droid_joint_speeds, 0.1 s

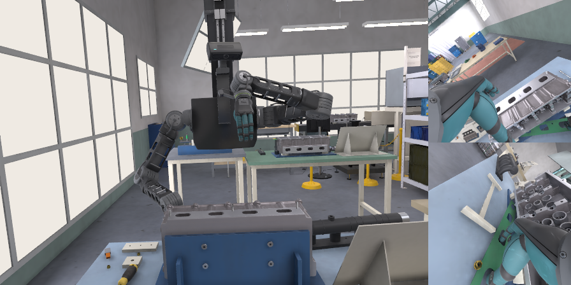R joints 8 33 -33 99 46 -47 -54, 500 -151 14, 36 -10 -93, 29 96 1, 52, tips 14 0 124, 15 90 126, 6 44 66, -10 41 59. L joints 98 31 -74 109 66 -97 73, 518 50 469, 0 0 -100, -100 0 0, 96, tips 15 12 123, 21 -106 124, 4 -106 125, -13 -107 122. Torso joints 377. Base. Camera 1583 -28 583, -99 -2 -12, -1 100 -5

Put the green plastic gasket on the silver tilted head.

[0.10, 0.00, -0.01, 0.00, 0.07, -0.25, 0.09, 0.62, 0.000, 0.000, 0.000, 0.000, 0.000, 0.000, 0.000, 0.010, -0.004, 0.000, 0.000, 0.000, 0.00, 0.00, 0.00, 0.01, 0.00, 0.00, 0.01, 0.00, 0.000, 0.000, 0.000, 0.000, 0.000, 0.000, 0.000, 0.000, 0.000, 0.000, 0.000, 0.000, 0.000, 0.000, 0.000, 0.00]
